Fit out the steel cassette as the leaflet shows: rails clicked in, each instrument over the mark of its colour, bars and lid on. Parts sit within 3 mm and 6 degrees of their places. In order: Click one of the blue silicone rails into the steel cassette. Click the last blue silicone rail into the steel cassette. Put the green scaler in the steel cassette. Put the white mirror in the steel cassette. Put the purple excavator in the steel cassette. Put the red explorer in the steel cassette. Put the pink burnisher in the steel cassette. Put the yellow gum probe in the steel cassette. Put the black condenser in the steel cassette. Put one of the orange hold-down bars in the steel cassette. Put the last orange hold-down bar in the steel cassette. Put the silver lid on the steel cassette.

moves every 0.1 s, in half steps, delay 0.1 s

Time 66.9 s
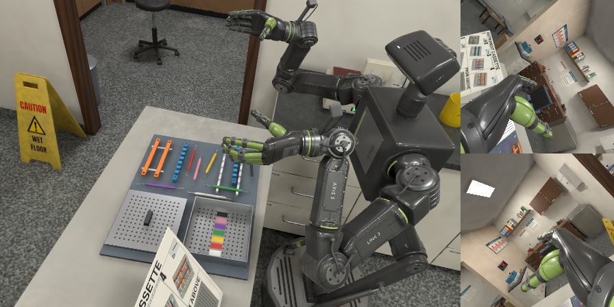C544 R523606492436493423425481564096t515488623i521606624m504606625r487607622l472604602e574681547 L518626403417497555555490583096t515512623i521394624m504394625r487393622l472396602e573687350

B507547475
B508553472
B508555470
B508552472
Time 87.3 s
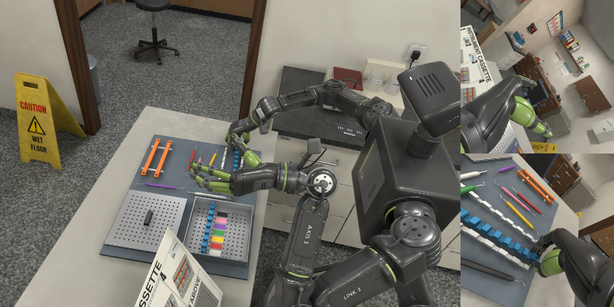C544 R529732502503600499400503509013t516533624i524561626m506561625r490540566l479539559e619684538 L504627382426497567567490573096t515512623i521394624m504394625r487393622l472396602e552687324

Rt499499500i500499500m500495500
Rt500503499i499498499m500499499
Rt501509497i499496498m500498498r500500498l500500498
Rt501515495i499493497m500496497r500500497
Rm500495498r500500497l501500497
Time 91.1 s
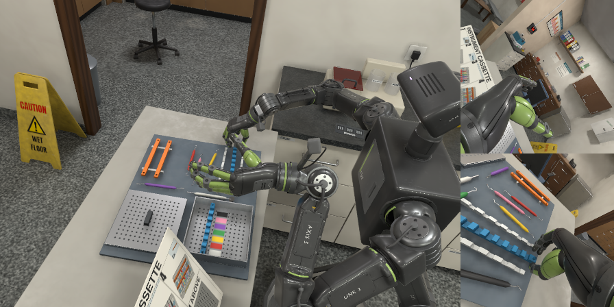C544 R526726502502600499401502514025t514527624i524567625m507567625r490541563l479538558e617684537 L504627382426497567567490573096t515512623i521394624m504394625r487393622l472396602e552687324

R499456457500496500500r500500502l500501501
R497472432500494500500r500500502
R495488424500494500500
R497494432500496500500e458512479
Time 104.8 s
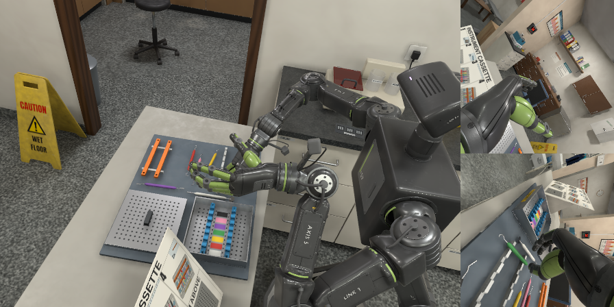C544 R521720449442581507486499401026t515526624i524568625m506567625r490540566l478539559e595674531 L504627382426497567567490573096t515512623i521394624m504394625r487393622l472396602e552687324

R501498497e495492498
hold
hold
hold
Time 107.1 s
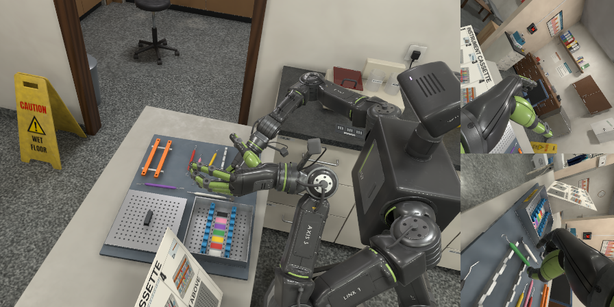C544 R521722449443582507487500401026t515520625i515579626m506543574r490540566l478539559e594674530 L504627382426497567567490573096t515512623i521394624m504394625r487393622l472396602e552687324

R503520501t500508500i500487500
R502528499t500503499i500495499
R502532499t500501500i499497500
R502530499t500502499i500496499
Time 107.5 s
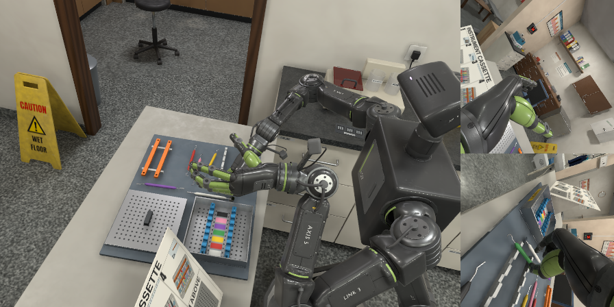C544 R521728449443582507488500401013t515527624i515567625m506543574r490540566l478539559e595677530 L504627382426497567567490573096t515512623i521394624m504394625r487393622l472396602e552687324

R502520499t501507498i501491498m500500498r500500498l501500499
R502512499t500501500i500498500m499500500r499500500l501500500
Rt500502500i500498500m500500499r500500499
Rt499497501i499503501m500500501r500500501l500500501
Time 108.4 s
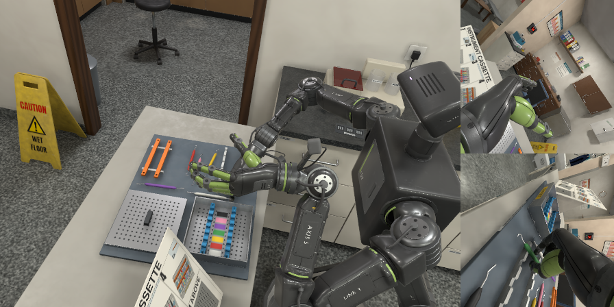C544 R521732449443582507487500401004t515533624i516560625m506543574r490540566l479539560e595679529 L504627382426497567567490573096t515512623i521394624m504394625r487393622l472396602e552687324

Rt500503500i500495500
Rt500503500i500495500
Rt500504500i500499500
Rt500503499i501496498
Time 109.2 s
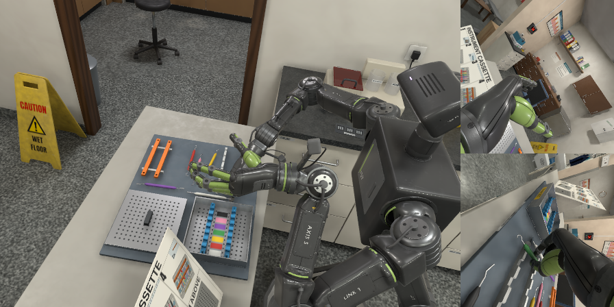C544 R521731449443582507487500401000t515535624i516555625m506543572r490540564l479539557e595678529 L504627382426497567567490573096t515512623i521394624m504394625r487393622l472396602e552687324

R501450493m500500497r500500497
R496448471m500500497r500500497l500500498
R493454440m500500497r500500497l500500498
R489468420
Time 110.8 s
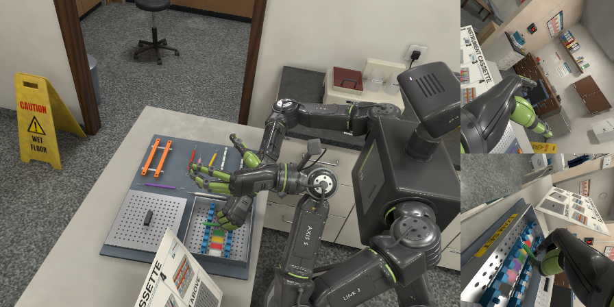C544 R515724404443582507487500401000t515535624i517555625m506546562r490543556l478542551e568683497 L504627381426497567567489573096t515512623i521394624m504394625r487393622l472396602e552687324

hold
hold
R501498502t502511496
R502498504
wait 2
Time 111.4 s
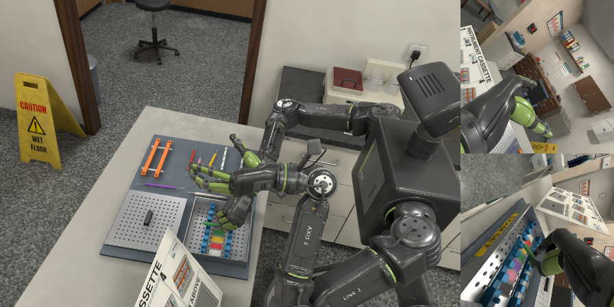C544 R515724405443582507487500401000t516535624i517555625m506546562r490543556l478542551e568683497 L504627381426497567567489573096t515512623i521394624m504394625r487393622l472396602e552687324

R499508503500506504500
R499518503501512506500
R501522502
R503518501
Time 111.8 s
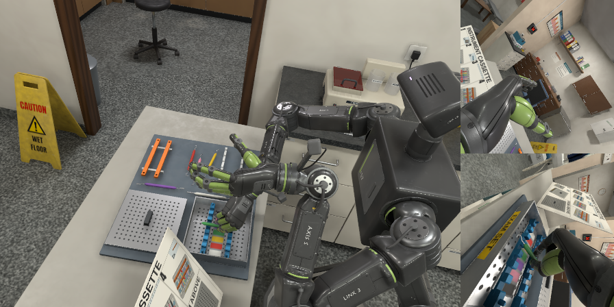C544 R514727405441580510482499402000t516535624i517555625m506546562r490543556l478542551e568686497 L504627381426497567567489573096t515512623i521394624m504394625r487393622l472396602e552687324

R503516501
R503512501
hold
hold
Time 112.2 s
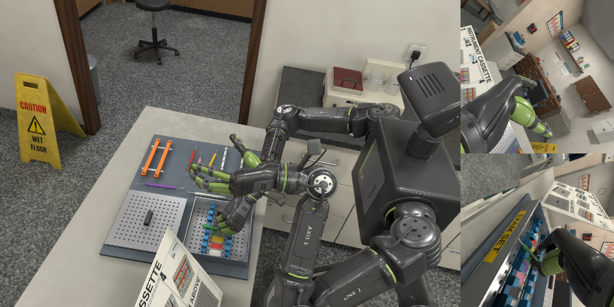C544 R514730405441580510482499402000t515536624i517556626m506546562r490543556l478542551e569689496 L504627381426497567567489573096t515512623i521394624m504394625r487393622l472396602e552687324

hold
Rt503507498i501491497
Rt501502499i500497499
R502494504t500499500i500501500
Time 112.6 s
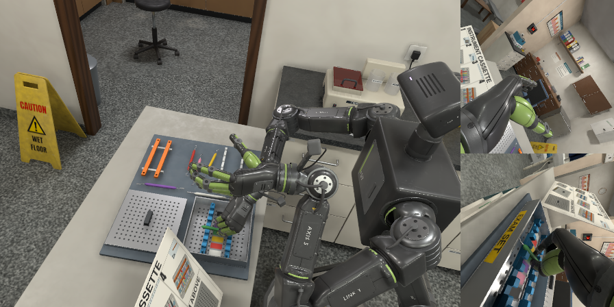C544 R514730405441580510482499402000t515536624i517556626m506546562r490543556l478542551e569689496 L504627381426497567567489573096t515512623i521394624m504394625r487393622l472396602e552687324

R502488504t500497500i500503500
R501476502
R503466501500502500500t500499500
R503456501500510500500i500502500m500500502r500499502l500499501
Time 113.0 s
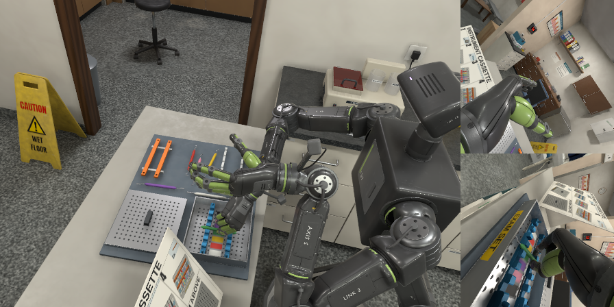C544 R514726405441580511482500402004t515533624i517559626m506545562r490543556l478542551e568686496 L504627382426497567567489573096t515512623i521394624m504394625r487393622l472396602e552687324

R502452504501520497500i499502500m500497504r500500504l501498505e485476485
R498462510503534492500t500500501m500497506r500499504l500499503e482476478
R496474517504546489500t500499501m500500505r500497504l501498505
R495484519503552488500m500500504r500497504
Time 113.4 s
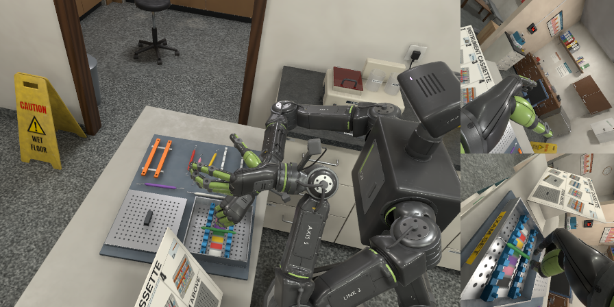C544 R514718408450583525459503409004t515533624i516561626m506543568r490541561l478540555e565682492 L504627381426497567567489573096t515512623i521394624m504394625r487393622l472396602e552687324

R494488522502552488500r500499505l501499504
R494490522500552489500m500500502l500500502
R493492525499552487500m500500502r500500502
R494492522499552487500m500500502r500500501l500500501
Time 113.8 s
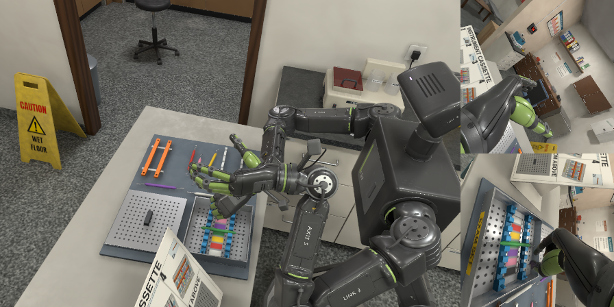C544 R513717413472587541427508432005t515532625i516561626m507543571r490540565l478539559e562682484 L504627381426497567567489573096t515512623i521394624m504394625r487393622l472396602e552687324

R494494522499552487500m500500502
R494494522497552488500m500500502
R495496524495552489500m500501502
R495496524494552492500e493494475
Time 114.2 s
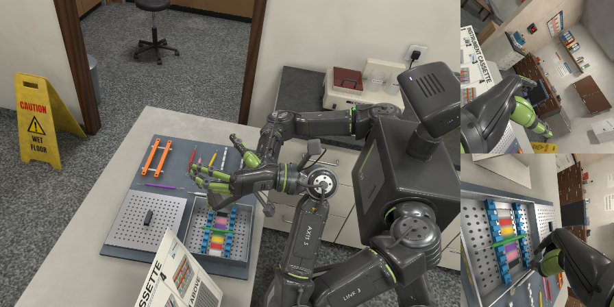C544 R512716418498590544407515465005t515532625i516561626m507543574r490540566l478539560e561682477 L504627381426497567567489573096t515512623i521394624m504394625r487393622l472396602e552687324

R495498524494552492500e492482482
R493496525492552492500e490470487
R495496524490552491500e491464493
R495496524491552493500e494468496
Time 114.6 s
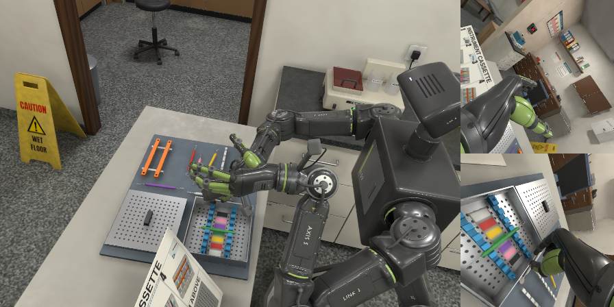C544 R511716423520591535402521503005t515532625i516561626m507544575r490540566l478539560e559677474 L504627381426497567567489573096t515512623i521394624m504394625r487393622l472396602e552687324

R496496526489552494500e493466499
R497498528489552496500e495466504
R497498528489552496500e498472505
R497498528488552497500e496470506
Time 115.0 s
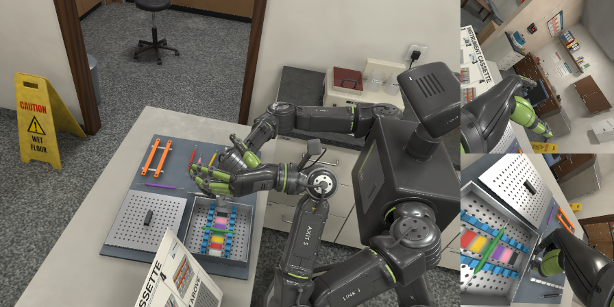C544 R510716427535592516412526539005t515532625i516561626m507544575r490540566l478539560e558670475 L504627381426497567567489573096t515512623i521394624m504394625r487393622l472396602e552687324

R497498528487552499500e500474515
R499498527487552501500e500474515
R501498528487552501500e502478519
R501500528487552501500e502484519
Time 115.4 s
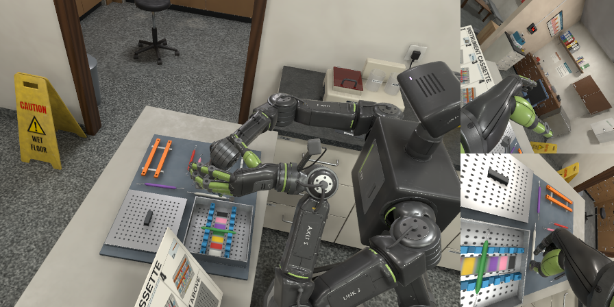C544 R509717432536593492433532567005t515532625i516561626m507544575r490540566l478539560e558664479 L504627381426497567567489573096t515512623i521394624m504394625r487393622l472396602e552687324

R501500528488552503500e502486521
R501500528489552505500e507498525
R501502528489550505500e507508525
R502504530490550507500e508512529
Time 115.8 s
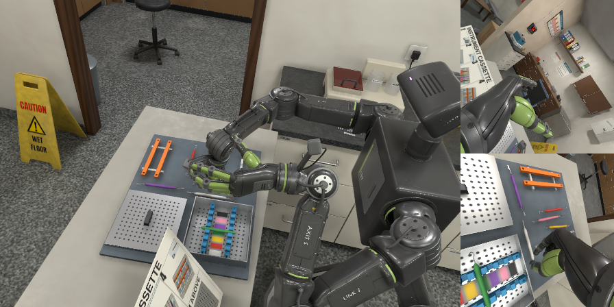C544 R509717437526592471463537585005t515532625i516561626m507544575r490540566l478539560e559663485 L504627381426497567567490573096t515512623i521394624m504394625r487393622l472396602e552687324

R504508529490552507500e513518534
R504506529491552508500e512514532
R506510528491552508500
R504516524493552509500
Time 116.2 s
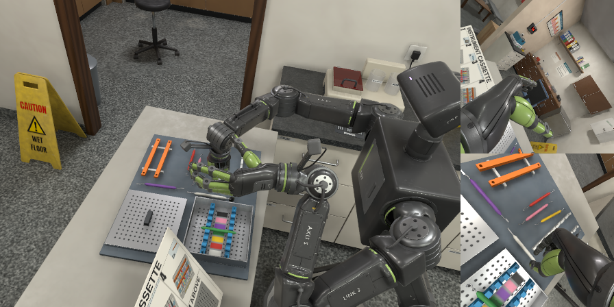C544 R508719442509591459492542590005t515532625i516561626m507544575r490540566l478539560e561666491 L504627381426497567567489573096t515512623i521394624m504394625r487393622l472396602e552687324

R503520523495548509500
R502520521496532506500
R502520514497514503500
R501512508
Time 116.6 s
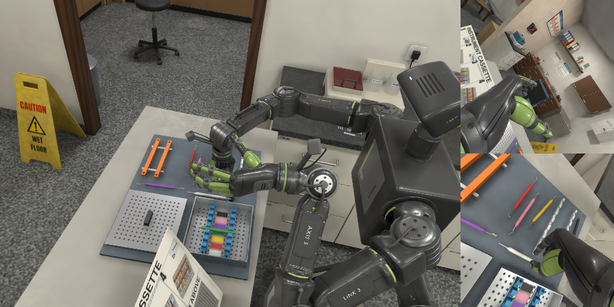C544 R507724446491589455516546587005t515532625i516561626m507544575r490540566l478539560e565671497 L504627382426497567567489573096t515512623i521394624m504394625r487393622l472396602e552687324

R503502503
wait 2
Rt503494500i501497500m499498500r500498499l501499499
Rt505492501i502495499
Rt504492501i502495499m499498500r500498499l501499499
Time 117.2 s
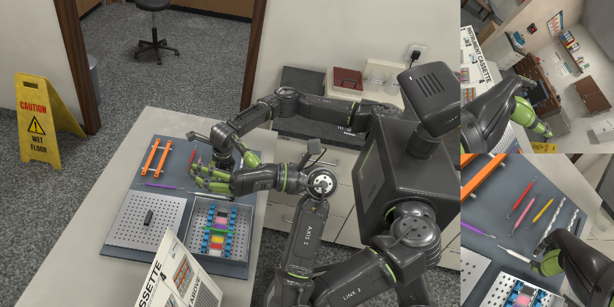C544 R508725447491589455516546587007t517529625i516559626m506543575r490539566l479538559e565671497 L504627382426497567567489573096t515512623i521394624m504394625r487393622l472396602e552687324

Rt501491500i501495498m500498499r500498499l501498499
Rt499493500i501495498m500498499r500498499
Rt499493500i501495498m500498499r500498499l501499500
Rt499493500i501495498m500498499r500498500l501499501
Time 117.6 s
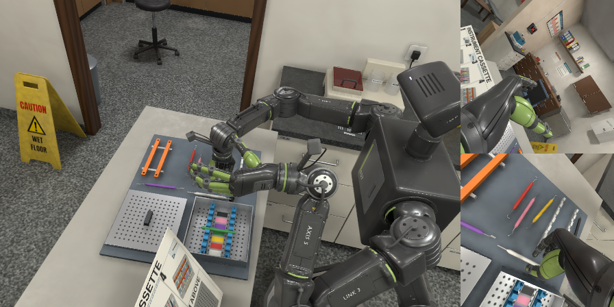C544 R508725447491589455516546587012t519520625i518553624m506541574r490537564l479537558e565671497 L504627382426497567567489573096t515512623i521394624m504394625r487393622l472396602e552687324

Ri501496498m500498499
Ri501497498m500498499r500499501
Ri500497499m500498499r500499501l501500501
Ri500498499m500498499r500499501
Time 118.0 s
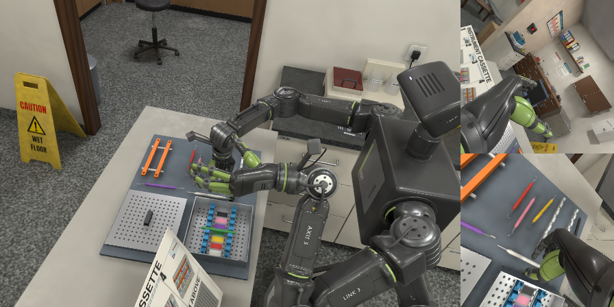C544 R508725447491589455516546587013t518513625i519546621m506537572r491534566l480535560e565671497 L504627382426497567567489573096t515512623i521394624m504394625r487393622l472396602e552687324

Rr500499501l501500501
R502500499m500499500r500499501
R499514498i500499499r500499501l501499501
R494528496
R494538496
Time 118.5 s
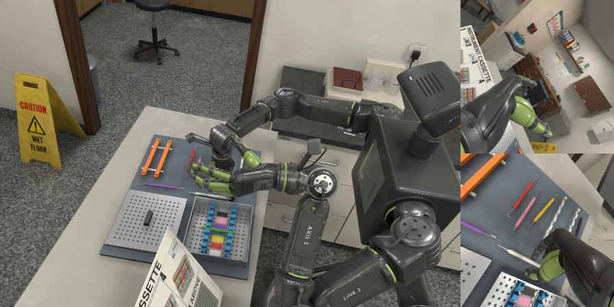C544 R507728446491589455516546587012t518513625i519545619m506536572r491533567l480534561e564673496 L504627382426497567567489573096t515512623i521394624m504394625r487393622l472396602e552687324

R499542498503498501500i500499499l501500501
R502538499
R502524499l501500501
R503512501i500499499
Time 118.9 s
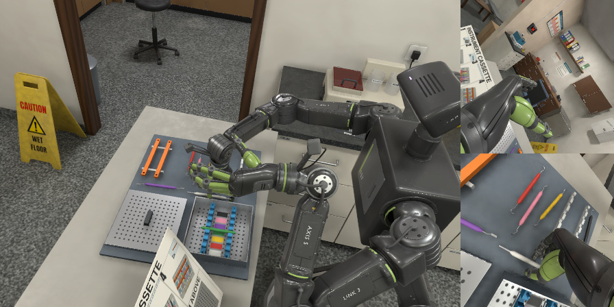C544 R506735446491589456515545588011t518513625i519544618m506535571r491533568l481534561e564676494 L504627382426497567567489573096t515512623i521394624m504394625r487393622l472396602e552687324

hold
Rm500501502l501500501
Ri500499499
hold
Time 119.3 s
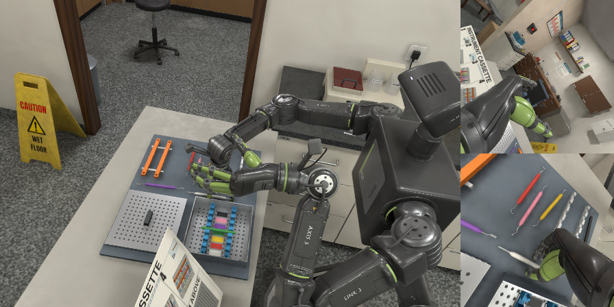C544 R506735446491590456515544588010t518513625i519542617m506535571r491533568l481534562e564676494 L504627382426497567567490573096t515512623i521394624m504394625r487393622l472396602e552687324

hold
R504510498i500499499m499501502
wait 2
R502512499
hold
Rm500502502
R502512499496500500500m501502501
hold
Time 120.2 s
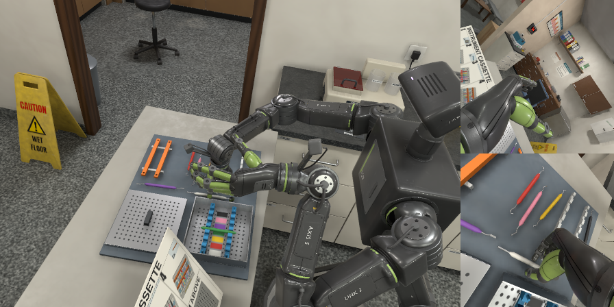C544 R506735446491590457515544588009t518513625i519541616m505535571r491533568l481534562e564676494 L504627381426497567567490573096t515512623i521394624m504394625r487393622l472396602e552687324

hold
R504514498
Rm499501503
Rm499500503
R503514497
Rm499501503
Rm499501502
Rt500510499m499502501
Rt499509500
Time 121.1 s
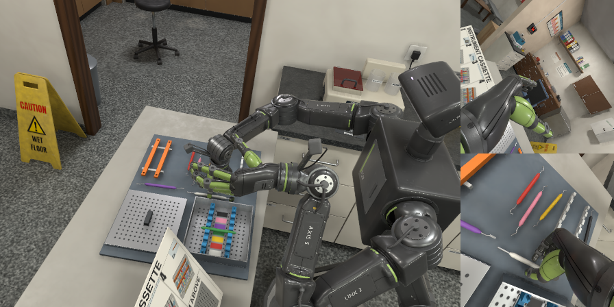C544 R506736446492590456516544588009t518514625i519541616m505533570r491533568l481534562e564677494 L504627382426497567567490573096t515512623i521394624m504394625r487393622l472396602e552687324

Rt499508500
Rt499506500m500502501
Rt498507500
Rt498507500m501501502
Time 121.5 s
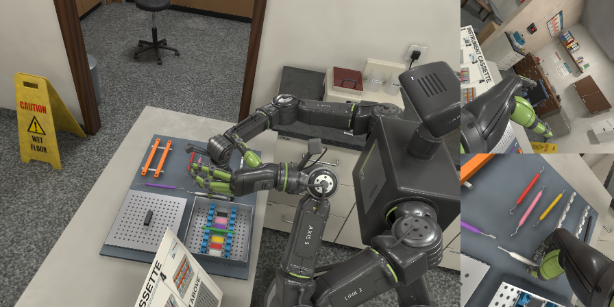C544 R506736446491590456516545588002t517521625i519541616m505535569r491533568l481534562e564677494 L504627382426497567567490573096t515512623i521394624m504394625r487393622l472396602e552687324

Rm500500503
Rt500505499
Rt502504499m499500503
Rm499501503
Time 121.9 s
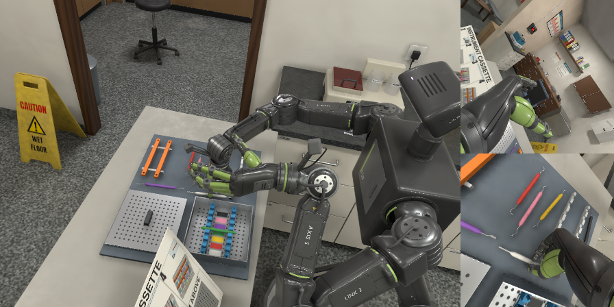C544 R506736446491589456516545588000t516523626i519541616m506534570r491533568l481534562e564677494 L504627382426497567567490573096t515512623i521394624m504394625r487393622l472396602e552687324

Rt502504500m499501502
Rt502504500m499502501
Ri500500499
Rm499502501
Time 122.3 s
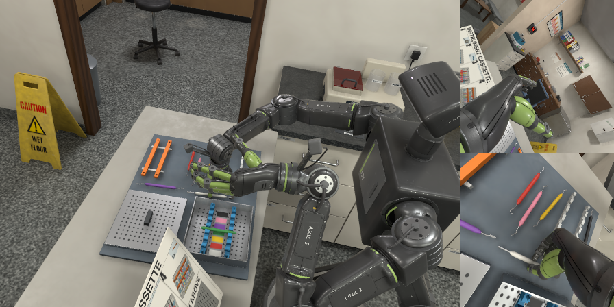C544 R506736446491590456516545588000t517523626i519542616m505534570r491533568l481534562e564677494 L504627382426497567567490573096t515512623i521394624m504394625r487393622l472396602e552687324

R501506497
R501496497i500499500m501501502
R501480497t502503500i500498500m501501503e501488506
R502464499t502503500e499478507
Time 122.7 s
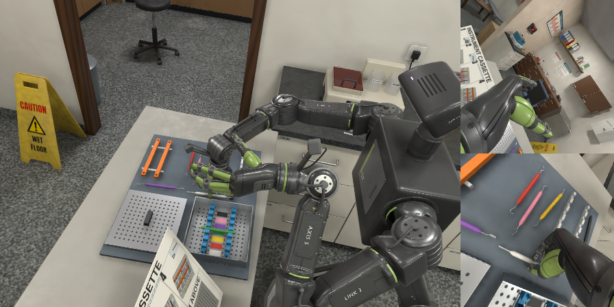C544 R506735446492589456516545588000t518524626i519542616m506535571r491533568l481534562e564676494 L504627382426497567567489573096t515512623i521394624m504394625r487393622l472396602e552687324

R505462502
R505472502i500501500
R503504501500500500500t499500500m500500499
hold
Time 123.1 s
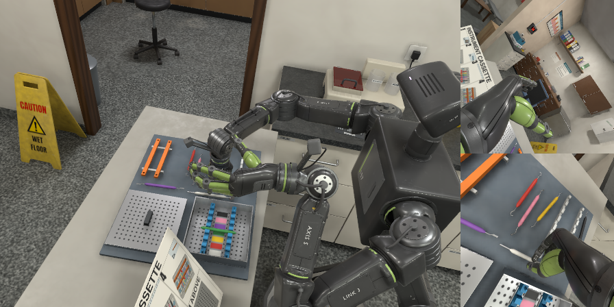C544 R506729446491589455515546588000t519527626i519540615m506536573r491533568l481534562e564673495 L504627381426497567567490573096t515512623i521394624m504394625r487393622l472396602e552687324

hold
hold
hold
R499494503499498487500
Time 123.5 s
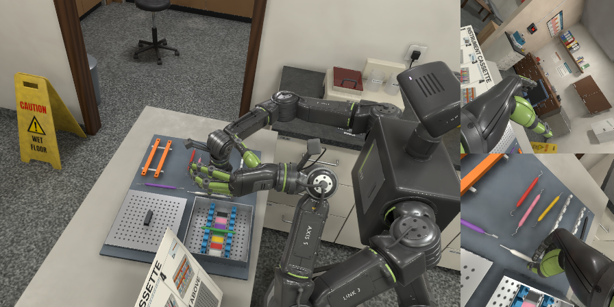C544 R506731446492589455516545588000t519527626i519541615m506536572r491533568l481534562e564674495 L504627382426497567567489573096t515512623i521394624m504394625r487393622l472396602e552687324

R493492505497498473500
R491490504496496467500
R493492503495496467500
R499494503496498480500
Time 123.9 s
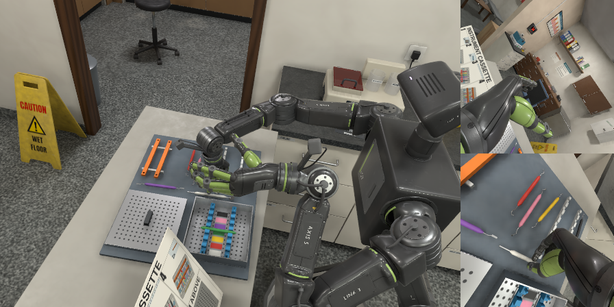C544 R505730446510588453522544587000t518527626i519541615m506536572r491533568l481534562e560672484 L504627382426497567567489573096t515512623i521394624m504394625r487393622l472396602e552687324

R503496501499500494500
hold
hold
R503498503
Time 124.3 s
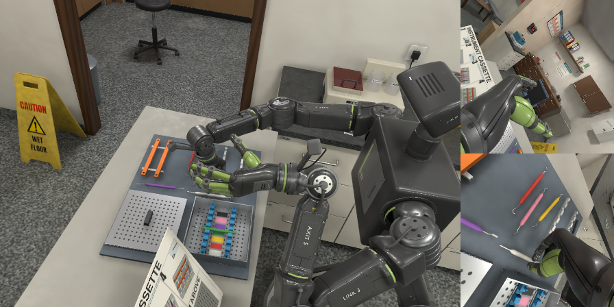C544 R505729446516587453525543587000t518527626i519541615m506536572r491533568l481534562e560672482 L504627381426497567567489573096t515512623i521394624m504394625r487393622l472396602e552687324

hold
Rt500495500
Rt501493500
Rt501493500
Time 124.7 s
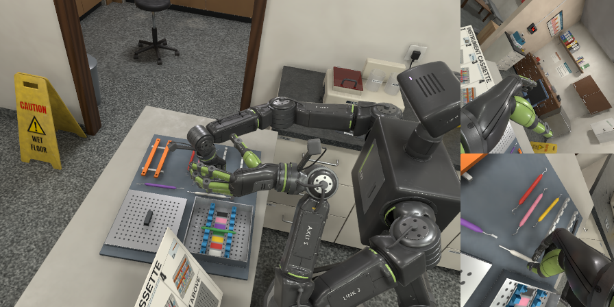C544 R505729446515587453525543587000t518524626i519541615m506536572r491533568l481534562e560672482 L504627381426497567567489573096t515512623i521394624m504394625r487393622l472396602e552687324

Rt500493500
Rt499493500
Rt499493499
hold
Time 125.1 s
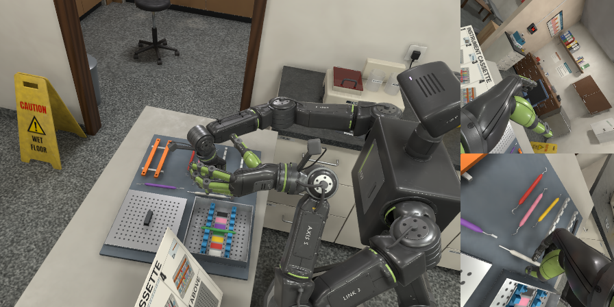C544 R505729447515587453525543587008t519515626i519541615m506536572r491533568l481534562e560672482 L504627381426497567567489573096t515512623i521394624m504394625r487393622l472396602e552687324

hold
hold
Rt500501500
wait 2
R503514501
